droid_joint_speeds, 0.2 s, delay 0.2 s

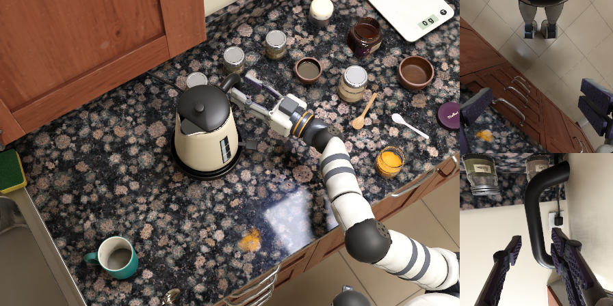R joints 162 -9 -61 98 156 -51 -112, 604 -521 146, 93 -37 1, 37 92 9, 46. L joints 170 4 93 73 -37 -109 79, 296 -28 134, -7 0 -100, 0 100 0, 120. Torso joints 321. Camera 473 174 1434, 9 -38 -92, -97 -23 0

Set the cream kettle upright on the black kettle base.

[0.03, -0.24, -0.36, 0.24, -0.51, -0.11, 0.53, 0.28, -0.03, 0.02, -0.01, 0.05, -0.01, 0.04, 0.01, 0.00, 0.012]
